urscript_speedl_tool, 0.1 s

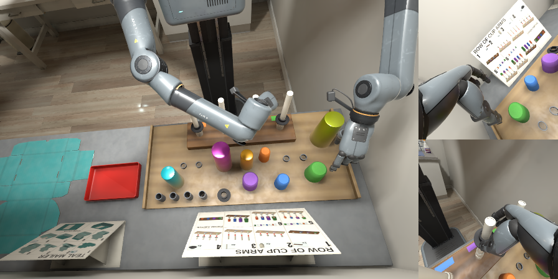R 76 711 467, -28 91 32, 81 5 58, 15, tips 17 25 123, 25 68 125, 6 45 65, -14 43 58. L 304 690 253, 0 100 -1, 26 1 97, 53, tips 17 1 123, 28 -93 125, 6 -43 75, -13 -40 66. Base. Camera 948, -12 89 43, 99 14 0

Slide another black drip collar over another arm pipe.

speedl(in_tool([-0.058, 0.008, 0.121, 0.00, 0.00, 0.00]), a=5) # right
rq_move(254) # right
set_thumb([0.000, 0.000, 0.000]) # right
set_index([0.000, 0.000, 0.000]) # right
set_middle([0.000, 0.000, 0.000]) # right
set_ring([0.000, 0.000, 0.000]) # right
speedl(in_tool([0.000, 0.000, 0.000, 0.00, 0.00, 0.00]), a=5) # left
rq_move(114) # left
set_thumb([0.000, 0.000, 0.000]) # left
set_index([0.000, 0.000, 0.000]) # left
set_middle([0.000, 0.000, 0.000]) # left
set_ring([0.000, 0.000, 0.000]) # left
set_base([0.000, 0.000, 0.00])
